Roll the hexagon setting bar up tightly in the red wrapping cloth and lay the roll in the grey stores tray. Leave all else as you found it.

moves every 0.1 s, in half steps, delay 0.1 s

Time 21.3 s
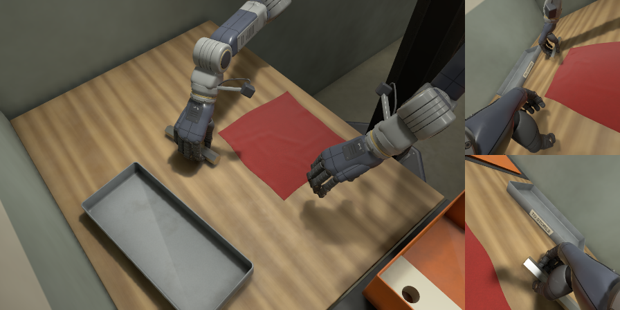C554 R476684383500600500453500412024t515525625i522565626m504562627r488561622l472560609e522642477 L547671354500600500600500508055t515488624i521418625m504418625r488417622l472416609e611666399

Rt500484499i499517499m500516499r500518500l500519501 L421500532500492500500
Ri499517500m500515500r500516500 L422500531500492503500
Rt500492500i499510500m500511500r500511500l502510500 L422500531500490503500
Rt500499500i500503500l501506499 L421500532498490501500
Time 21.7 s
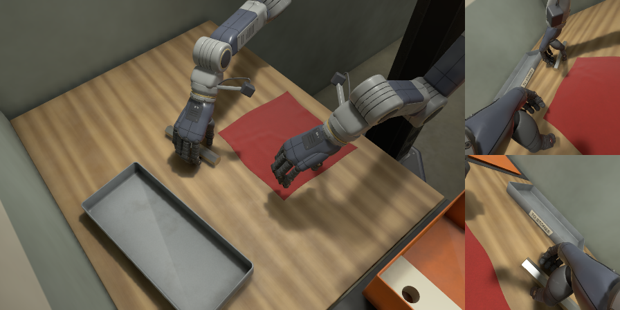C554 R476683383500600499453500412052t515511624i521580625m504577625r487578622l472578610e521641477 L529671361501600500599499515056t515489624i521418625m504418625r488417622l472415609e605663401

R496498508500498500500t500502500 L422500533498492501500
R488498514500494500500 L424500532500492503500
R480498520500488500500 L421500532500492503500
R474496525500484500500 L421500532498490501500
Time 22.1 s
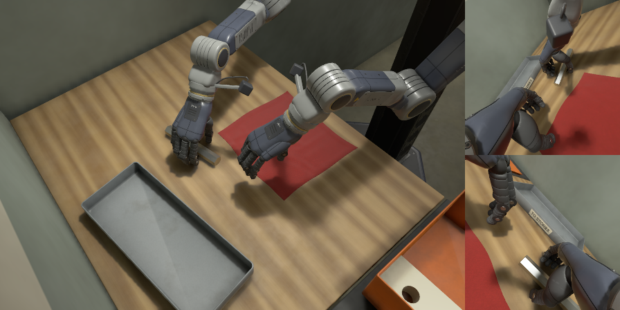C554 R474683385500600500454500411057t515511624i521583625m504583625r487583622l473584609e521641477 L511671368500600500598500522056t515489624i521418625m504417625r488417622l472415609e597658402

R468498533501480502500 L422500531498490501500
R463498537500476500500 L424500532500492500500
R461498538500476500500 L431504529501492502500
R463500537500478500500 L440510527500492503500
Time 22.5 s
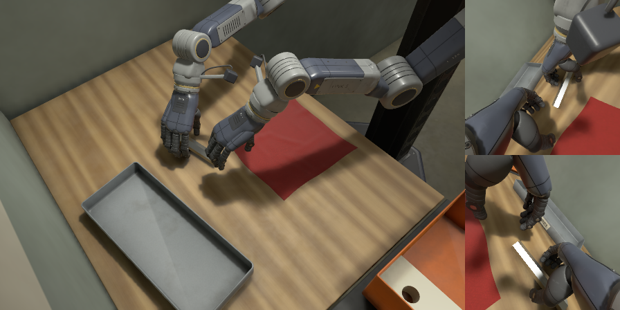C554 R467683392500600500469500405057t515511624i521583625m504583625r487583622l473584609e519639479 L493672375501600500596499528056t515489624i521418625m504417625r488417622l472415609e587648404

R468500530498480501500 L458520521
R476500524500484503500 L473528514
R484500518501488502500 L483534511
R490500513500492500500 L489536511
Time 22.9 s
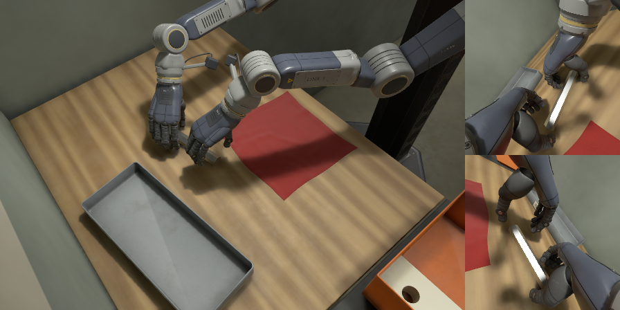C554 R459684399500600499483499401057t515511624i521583625m504583625r487583622l473584609e517635478 L482676380500600500595500532056t515489624i521418625m504417625r488417622l472415609e581642405

R496498508500496500500 L493532508
L498524504
L501514502
R504498499
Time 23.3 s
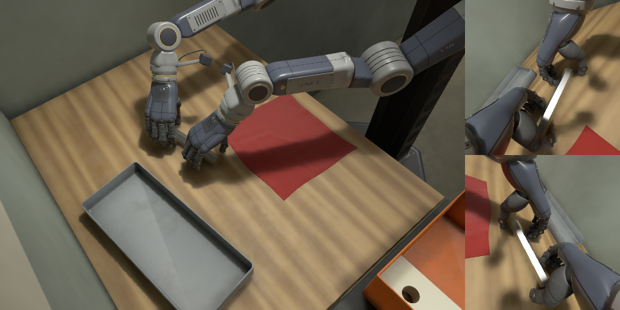C554 R457684400500600499487499401057t515511624i521583625m504583625r487583622l473584609e516632477 L479684382500600500595500532056t515489624i521418625m504417625r488417622l472415609e581641405

L503498500
hold
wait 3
L503496498
hold
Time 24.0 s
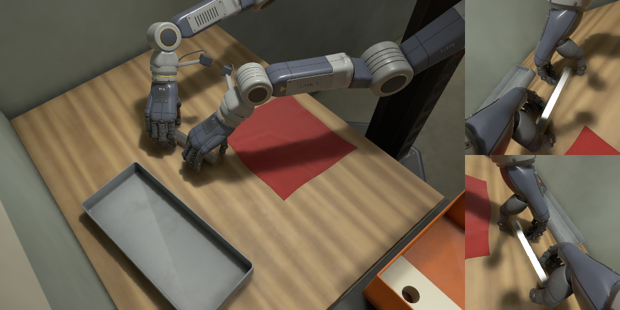C554 R457684400500600500487500401057t515511624i521583625m504583625r487583622l473584609e516632477 L479685382500600500595500532056t515489624i521418625m504417625r488417622l472415609e581641405

hold
hold
R503500500500498500500t500507500i500493500m500493500r500493500l500493500 L503500500500498500500t500493500i500507500m500507500r500507500l500507500
Rt500513500i500488500m500488500r500488500l500488500 Lt500488500i500512500m500512500r500512500l500512500
R504498499i500488500m500488500r500488500l500488500 Lt500488500i500512500m500512500r500512500l500511500
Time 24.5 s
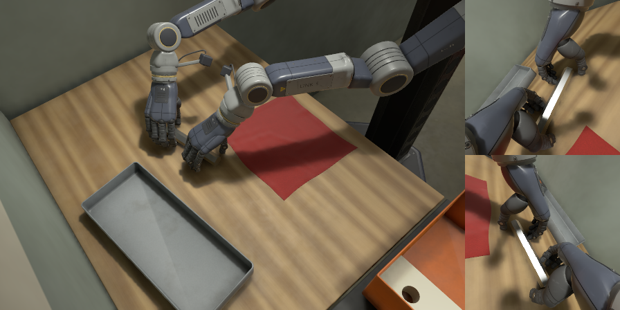C554 R457684400500600500488500401054t515512624i521582625m504582625r487582622l473583609e516632477 L479684382500600500595500532054t515488624i521419625m504419625r488418622l472416609e581641405

Rt500511500i500488500m500488500r500488500l500488500 Lt500489500i500512500m500512500r500512500l500511500
Rt500510500i500502500m500488500r500488500l500489500 L506498501t500491500i500498500m500512500r500512500l500512500
Rt500503499i500497499m500499499r500496500l500497500 Lt500497499i500504499m500500499r500504500l500505500
Rt501515495i500490497m500500498 Lt500485496i500511497m500499499
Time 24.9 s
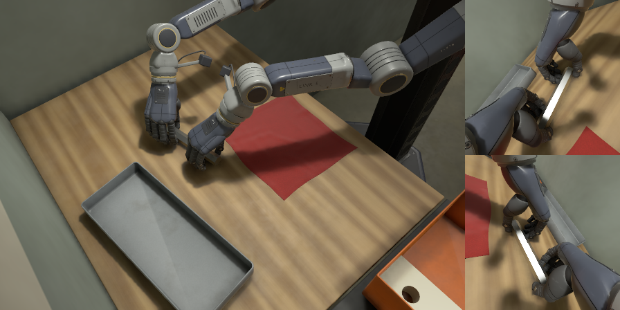C554 R457685400500600500488500401030t516524625i521572626m504566626r487566622l472567609e516632476 L479685382500600500594500533030t516476625i521429626m504435625r488434622l472432609e581641405

Rt502524491i500481495m500498497 Lt502475490i499520494m500501497
Rt502527490i499481495 Lt502472490i499520494m500505498
Rt500524491i499481495m500496499 Lt501472490i500523494m500507498r500502500l500502500
Rt499522492i500479494m501495499r500498500l500497500 Lt499479492i501521494m500505499r500504500l500503500
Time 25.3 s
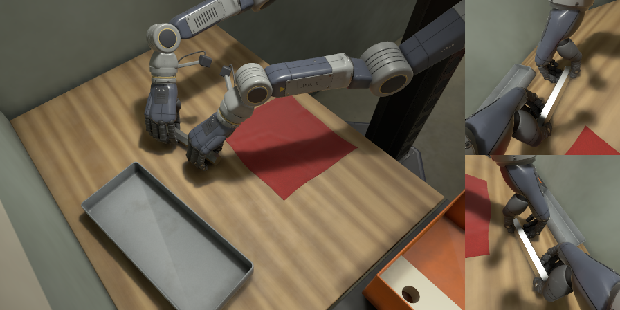C554 R456685400500600500488500401019t518533622i521570625m504563623r487565622l472568609e516632476 L479685382500600500594500533018t518467622i520432625m504436623r488434622l472433609e581641405

Rt498518493i500481494m501495499r500496500l500495500 Lt497482493i500520494m500505499r500505500l500505500
Ri500482495m500495500r500495500 Lt497481493i500521494m500504500r500505500
R506492501t497520492i500481495m500496500r500496500l500496500 L503492500t496480492i500521493m500504499l500503500
R507478502t497521491i501481494m500496499r500497500l500497500 L507478499t496478491i500521493r500503500l500503500
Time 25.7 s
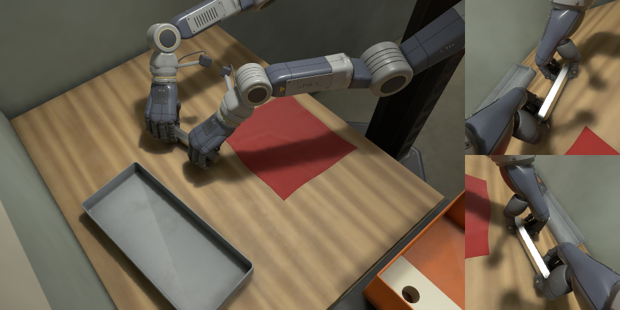C554 R457685400500600500487500401009t519537621i520564624m505558622r487562622l472563609e516632477 L479685382500600500594500533010t519464622i520435624m504442622r488439622l472438609e581641405

R511464501t497523491i501480494r500497500l500497500 L511464501
R512454503 L512454503
R514450502 L514450502
R512454503501496502500t495522491i499482495 L511454501500502500500
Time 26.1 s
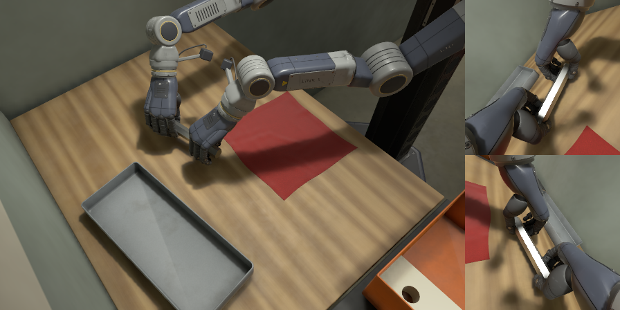C554 R458679400500600500487500401009t519536622i521564625m504556622r487558622l472560609e515632479 L480679382500600500594500534009t519464622i520436624m504443622r488442622l472440609e581642405

R510466503t494520492i499483495 L508466501t495478490
R507482502500496500500t494518493i499484495e494486499 L506480498
R506492501t493516493i500484495m500498499e496488498 Lt494478491
Rt493515494i500485495
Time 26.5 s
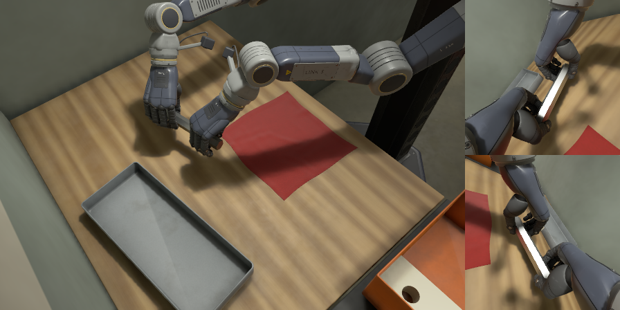C554 R459672400500600500488500401009t519536622i521565625m504556622r487558622l472560609e514631480 L482672382500600500594500534009t519464622i520436624m504443622r488442622l472441609e581641406

Rt492515495i500486496m500499500 Lt493479491m501503499
R507496502i500485496 L508496501t493480492i501519494
R529496505500500500500t492516494i500484495 L528496501500504500500
R556496510500504500500t492515494m500498499 L552498502500508500500t492481492i500518494m500502499
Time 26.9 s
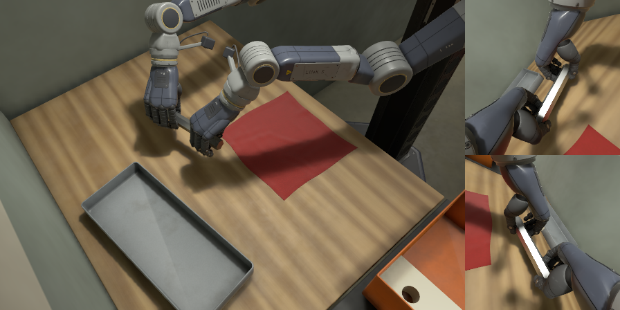C554 R460672400500600500487500401010t518535623i520564625m504556623r487558622l472560609e514631481 L483672382500600500594500534009t518464622i521436625m505443622r488442622l472441609e581641406

R581496510500506500500t491514494i500487496m500499499 L576498503500512500500t492482492i499516495
R598498512500508500500 L591498502500514500500t492482493
R604500512501508502500i500486496 L597500500500516500500t492483493i500518494
R604500512500508500500e532546534 L597500500500516500500
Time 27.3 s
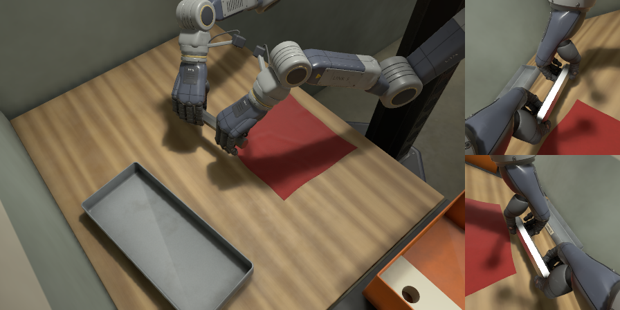C554 R478672403500600500480500402010t517535623i520564625m504556623r487558622l472560609e519643490 L499672383499600500596501527010t518465622i520436625m505443622r488442622l472441609e591653407

R604500512502508499500t491515494i501484496m500498499e532542528 L597502500502514499500
R604500512502508499500e536540520 L595502501500514497500
R604500512502510499500e538538516 L597500500500514497500t491482493m500503499
R604500512502508499500i500486496e539536510 L595500501502514499500
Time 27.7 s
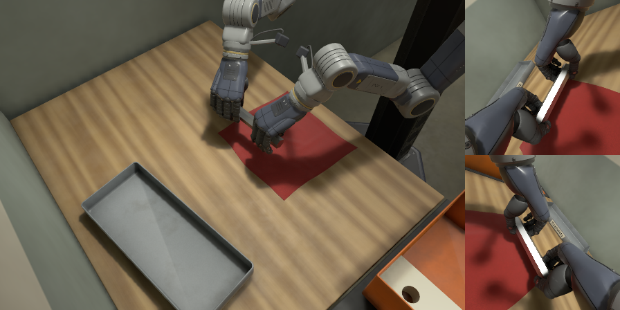C554 R500673405500600500471499404010t518535623i521564625m504556622r487558622l472560609e528653497 L520673383499600500598501518010t518465622i520436624m505443622r488442622l472441609e605664408

R598506512500506500500e539534508 L590506501500516500500
R587514510500506500500t491513494i500487496e539530508 L578514499499514498500
R556530507t491513495 L550530499
R524544504503498500500 L522544498t490483493i501516495m500502499
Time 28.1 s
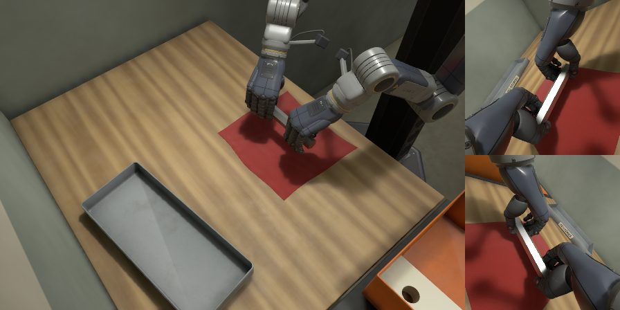C554 R520675407500600499464499407010t517535623i521564625m504556622r487558622l472560609e537662499 L538675384499600499599501510010t517465623i520437624m504444622r488442622l472441609e618671409

R507542502t491515494i500485495 L506542498502504499500
R501530502t491516494 L503530498
R501514502500496500500 L503514500t490484493i500513496
Rt491517493i500486496 Li500513497
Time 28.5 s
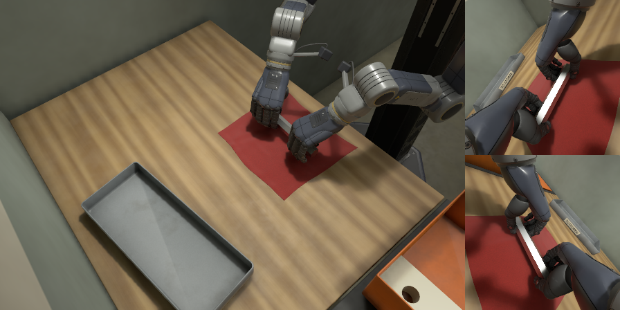C554 R522684407500600500463500407010t517534623i521563624m504555622r487558622l472560609e543666501 L539684384500600500600500510010t517466623i521437624m504444622r488442622l472441609e625673411

Rm500498499 Li500514496
L502498499
R500500500500498500500t495512496i500489497m500499499 L502500499t495488496i500512497m500501499
Rt497504499i500496499 L502502499t497496499i500504500
R501500502t500499500i500501500m500501500r500501500l500501500 L502502499t500501500i500499500m500499500r500499500l500499500
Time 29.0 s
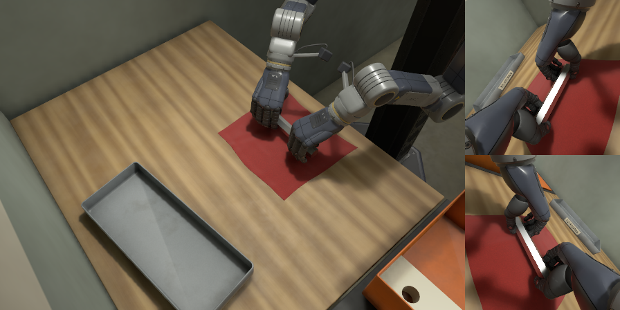C554 R522684407500600500462500407010t517534623i521563625m504555622r487558622l472560609e544666501 L539684384500600500600500510011t517466623i521436625m504444622r488442622l472441609e625673411

Rt500498500i500502500m500503500r500503500l500503500 Lt499502500i500498500m500498501r500497500l500497500
Rt499497500i500503500m500504501r500504500l500504500 Lt499503499i500497499m500496500r500496500l500496500
Rt499497500i500503500m500505501r500505500l500505500 Lt499503500i500497500m500496500r500495500l500495500
Rt498487500i500512500m500515502r500515500l499516500 Lt498512500i500488500m500486501r500485500l500487500
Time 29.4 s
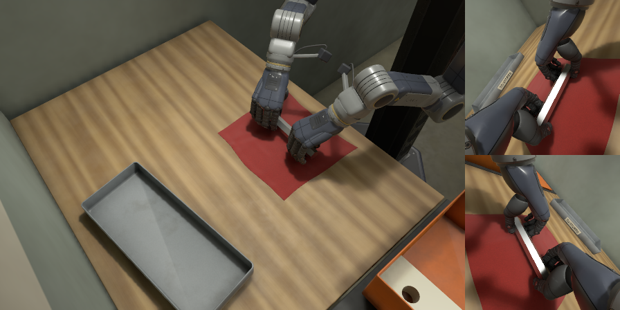C554 R522685407500600500463500407017t518531624i521567625m504558622r487560622l472562609e544666501 L539685384500600500600500509018t518470624i521433625m504441623r488440622l472438609e625673411

Rt497485500i500513500m500516502r500513500l499515500 Lt497514501i500487500m500485502r500487500
R501492502t497485500i500512500m500517502l501512500 L501494502t497514500i500489499m500482501r500490500l500488500
R501478502t498494500i500502500m500508501r500506500 L503478500t498505500i500499500m500492501r500494500l501493500
R504460502500498500500t499500500i500497500m500502500 L504460502500502500500t500499500i500504500m500498501
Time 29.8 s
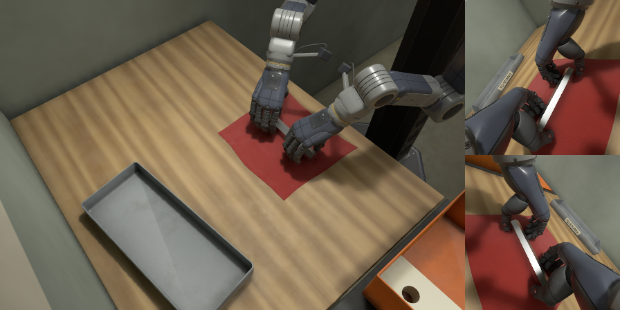C554 R522684407500600500464500407047t516516624i521581625m504575625r487574622l472578609e544666501 L539684384500600500600500508047t515484624i521419625m504425624r488426622l472425610e625673411

R509452511500486500500t500503500i500495500m500499500 L514452504500512500500
R517454522500474500500 L529454511500526500500
R528472536500458500500 L544472517500544500500m500501500
R536494546500442500500e500496536 L556494520500558500500
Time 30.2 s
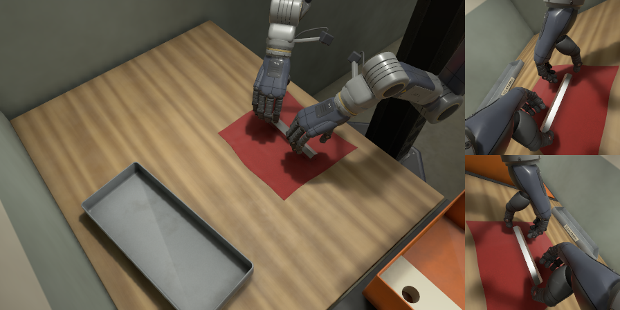C554 R523675410500600500474500403046t515516624i521577625m504577625r487578622l473579609e539663501 L542675385499600500600501498045t515483624i521423625m504423625r487423622l473421610e621672409

R537504550500436500500 L560506521500564500500
R537508550500436500500 L560508521502564499500
R536510546502440499500 L557510521500560497500
R531514539502446499500 L548516519500554497500
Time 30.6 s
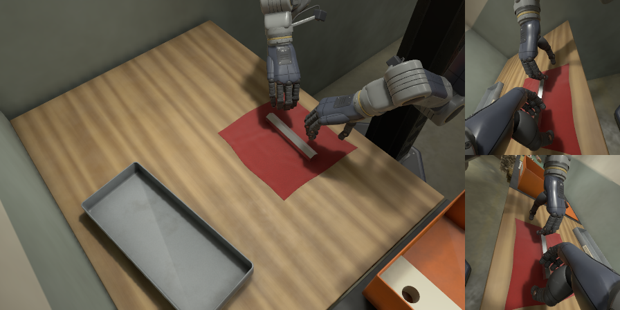C554 R531674420499600499520499402046t515516624i521577625m504577625r487578622l473579609e541663508 L554674389499600500589501454045t515483624i521423625m504423625r487422622l473421610e624672407

R521530527502466499500 L533530512502534499500
R511542514502486499500 L518542506502514499500
R507536505 L508538504
R504526502 L504526502500500500500
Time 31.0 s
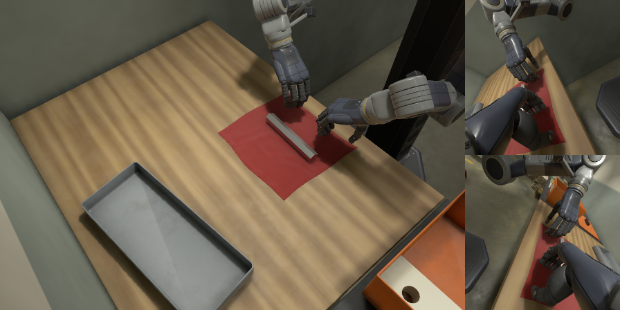C554 R536681426500600500545500411046t515516624i521577625m504577625r487578622l473579609e544665511 L562681392500600500573500432045t515483624i521423625m504423625r487422622l473421610e628673408

R501514502 L503514500
hold
hold
L500498500
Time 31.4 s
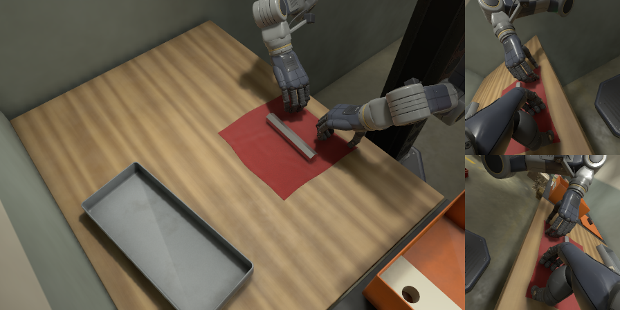C554 R536684426500600500546500411046t515516624i521577625m504577625r487578622l473579609e547666512 L562685392500600500573500432045t515483624i521423625m504423625r487422622l473421610e630674409

hold
R503500500 L503502500
R503502500 L503504500
R501504502 L501506502
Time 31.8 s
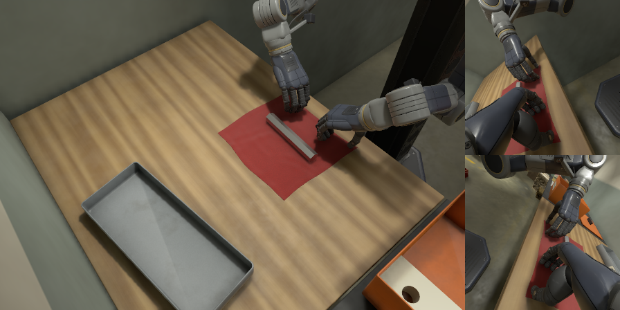C554 R536684426500600500546500411046t515516624i521577625m504577625r487578622l473579609e547666512 L562685392500600500573500432045t515483624i521423625m504423625r487422622l473421610e630674409

L501508502
L503508500
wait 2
R502502499t500504500i500495500m500495500r500495500l500496500 L501506502t500495500i500504500m500505500r500505500l500503500
R503502495 L500506503
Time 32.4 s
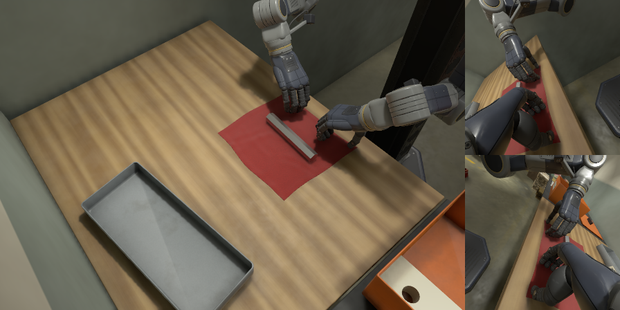C554 R536685426500600500546500411046t515516624i521577625m504577625r487577622l473579609e547666512 L562685392499600500573500432045t515484624i521423625m504424625r487423622l473421610e630674409

R503502495i500495500m500495500r500494500 L497506505i500504500m500505500r500506500
R503504495t500504500i500495500m500495500r500494500l500496500 L497506505t500496500i500504500m500505500r500506500l500503500
R505504493i500495500m500495500r500494500 L497506505t500496500i500504500m500505500r500506500l500503500
R505504493t500504500i500495500m500495500r500494500l500496500 L497506505t500496500i500504500m500505500r500506500l500503500
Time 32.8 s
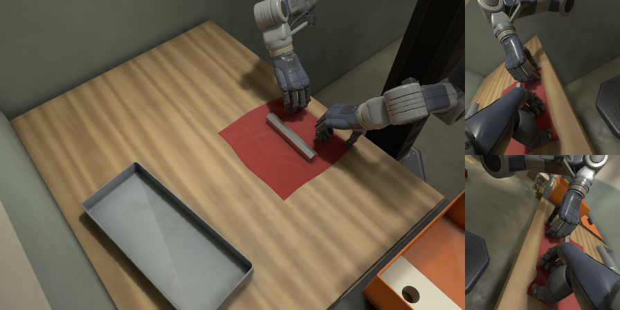C554 R537685425500600500545500411036t515520624i521571625m504570625r487570622l473574609e547666511 L561685393500600500573500432036t515480624i521429625m504430625r488430622l473425610e630674409

R503506495t500504500i500495500m500495500r500494500l500496500 L497506505t500496500i500503500m500505500r500506500l500504500
R503506495i500495500m500495500r500494500l500496500 L497506505t500495500i500503500m500505500r500506500l500504500
R505506493t500504500i500495500m500495500r500494500l500495500 L495506507t500495500i500503501m500505500r500506500l500504500
R505506493t500504500i500495500m500495500r500494500l500495500 L495504507t500494500i500503501m500505500r500506500l500505500
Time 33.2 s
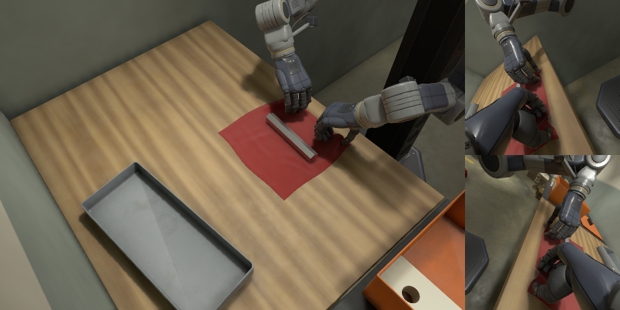C554 R537685424500600500545500411027t515523624i521565625m504564625r487562622l473569609e546666510 L560685394500600500573500432028t515478624i521433625m504435625r488438622l473430610e630674409

R503506495t500505500i500496500m500495500r500494500l500495500 L495506507t501494500i500503501m500505500r500506500l500505500
R503506495t500505500i500496500m500495500r500494500l500494500 L495506507t501494500i500504500m500505500r500506500l500506500
R505506493t500505500i500496500m500495500r500494499l500494500 L495506507t500494500i500504500m500505500r500506500l500506500
R505506493t500506500i500496500m500495500r500494499l500494500 L495506507t500494500i500504500m500505500r500506499l500506500
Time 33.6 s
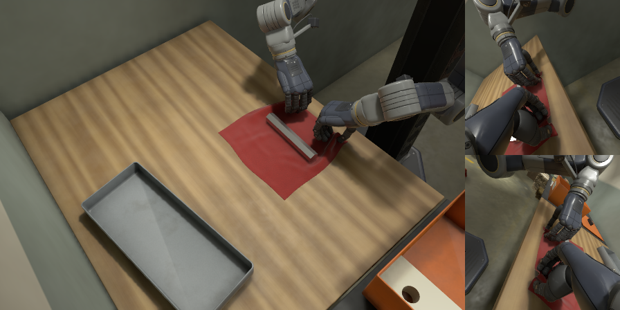C554 R538685422500600500545500411017t514526624i521560625m504558625r487555622l472562610e546666510 L558685395500600500573500432017t515473625i521440625m504441625r487445622l472436610e629674409

R503506495t501506500i500496500m500495500r500494500l500494500 L497506505t500493500i500504501m500505500r500506499l500506500
Rt501506500i500496500m500495500r500495500l500494500 Lt500493500i500504501m500505500r500505500l500506500
R503506498t501507500i500496500m500495500l500494500 Lt501492499i500505500m500505500l500506499
Rt500507500i500496500m500495500l500494500 L501506502t501493500i500506500m500505500l500506499
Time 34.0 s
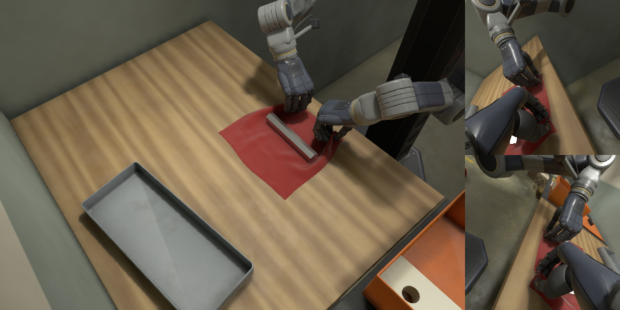C554 R538685421500600500545500411007t515531625i521555625m504552626r487548622l472555610e545665509 L558685396500600500573500432005t514467625i521445626m504447626r487452622l472443610e629674409

Rt500507500i500496500m500495500l500495500 Lt500493500i500506499m500506500l500506500
R501506502t500507500i500495500 Lt500494500i500506499
R501506502500500500500t500508499i500495499m500499499 Lt501490497i500506498m500504498l501503500
Rt501511497m500496498 Lt502476491i499513495m501508496
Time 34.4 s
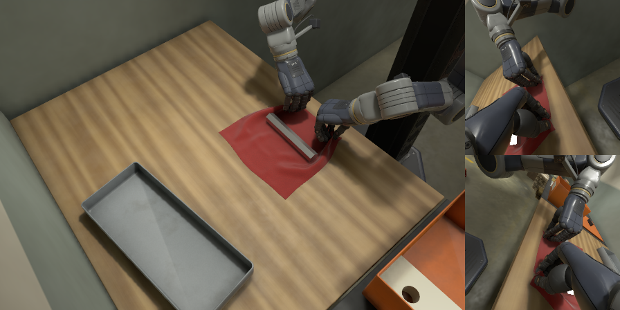C554 R539685421500600500546500411000t515536626i521552626m504550626r487547621l472549610e545665509 L557684396499600500573500432000t515464626i521449626m504450627r487453622l472450610e629674409

Rt503524491i499488495m501492496 L504506499t504465484i498518492m501511494
Rt504535483i498482491m501488494 Lt505462481i497520491m501512494
Rt505537482i498480491m501487494
Rt504536482 Lt505462481
Rm502489494
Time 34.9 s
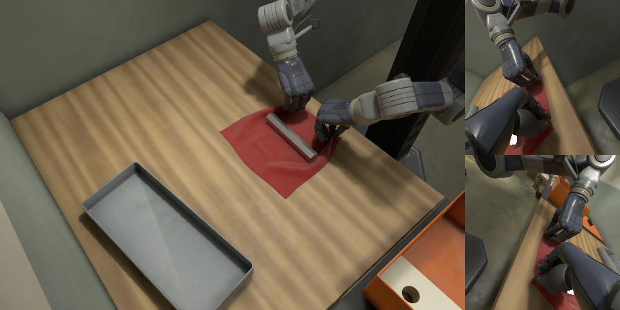C554 R538685421500600500545500411000t515539625i522551626m503549626r487547621l472549610e545665509 L557685396499600500573500432000t515462625i522451625m504451626r487453622l473451609e629674409

hold
hold
R495488497i498479490 L498488494m501512493
R488470491t505535482 L491470489
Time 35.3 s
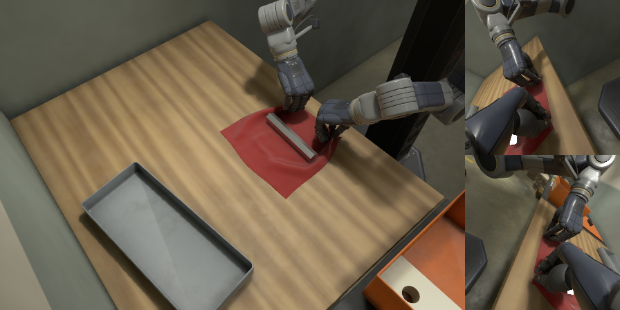C554 R539685421500600500546500411000t515540625i521551626m502548626r487547621l472549610e545666509 L557685396499600500573500432000t515461625i522450625m504451627r487453622l473451609e629674409

R483460488 L483458485
R480456485 L479456483
R474460480 L471462479
R465468474 L463470473
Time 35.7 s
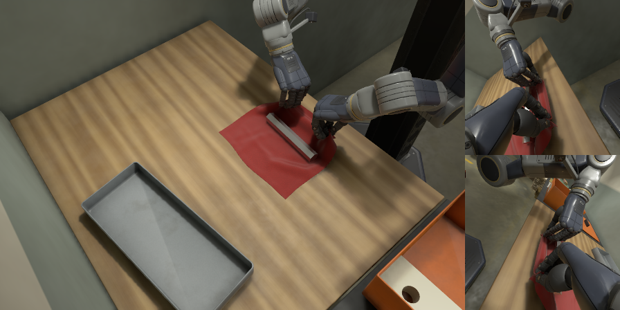C554 R535677418500600500546500411000t515540625i521551626m502548625r487547621l472549610e537661506 L554677393500600500573500432000t516461625i523450626m507451627r487453622l473451609e621671405

R461480470 L460480468
R461490470 L460490468
R465500474 L465500472
R471510477 L470508475
